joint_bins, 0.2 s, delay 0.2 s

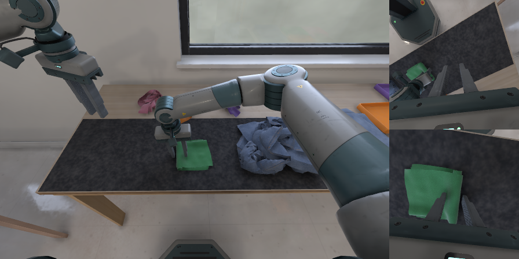R joints 85 4 -106 95 -96 80 -89, 518 67 19, 0 -9 -100, -3 100 -9, 44. L joints 106 56 -86 121 106 -100 47, 491 290 297, 0 0 -100, 34 94 0, 30. Torso joints 702. Base. Head 0 49. Camera 134 2 624, 66 0 -75, 0 -100 0

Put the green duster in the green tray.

128 130 128 130 127 127 128 73 128 128 128 128 128 128 128 60 128 128 128 128 128 128
